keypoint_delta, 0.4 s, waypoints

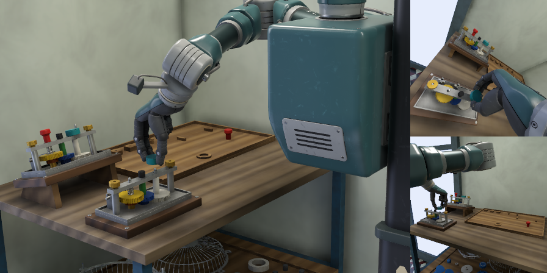R -115 403 1297, -1 100 0, -61 -1 79, 25, tips 15 25 125, 24 64 126, 6 66 125, -10 42 56, -22 42 51. Camera 518, -1 27 96, 100 3 0

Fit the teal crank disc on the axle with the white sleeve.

R499504500491500511509500488t501511498i499494498m500496498r500500500l500500500
